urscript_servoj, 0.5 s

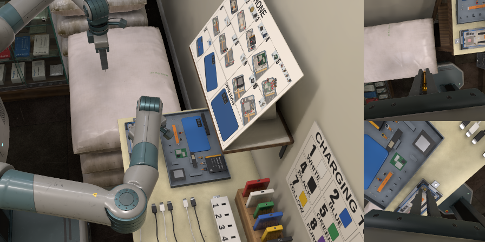R joints 86 26 -90 102 -90 85 -46, 572 -51 30, -6 9 -99, -85 -53 0, 14. L joints 87 58 -72 127 98 -103 70, 470 292 141, 0 0 -100, 0 -100 0, 10. Torso joints 626. Base. Camera 474 -846 1219, 17 59 -79, 98 -21 5
servoj([1.5023, 0.4459, -1.5633, 1.7757, -1.5622, 1.4847, -0.8016]) # right
rq_move(227) # right
servoj([1.5231, 1.0146, -1.2573, 2.2218, 1.7142, -1.8004, 1.2212]) # left
rq_move(234) # left
set_torso([0.626])
set_base([0.000, 0.000, 0.0000])

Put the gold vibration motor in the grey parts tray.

servoj([1.4984, 0.4456, -1.5657, 1.7742, -1.5660, 1.4823, -0.8032]) # right
rq_move(237) # right
rq_move(255) # left
set_base([0.000, 0.000, 0.0001])
